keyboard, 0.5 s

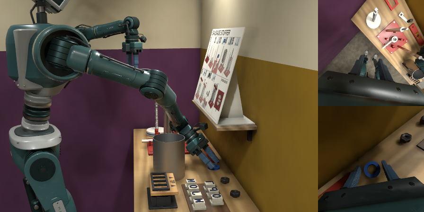R 211 503 1329, 64 70 -30, -42 0 -91, 60. L -129 154 1710, 0 100 0, 62 0 -78, 40. Base. Camera 1326, 0 20 98, 100 1 0

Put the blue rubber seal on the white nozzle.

R> a1 f8
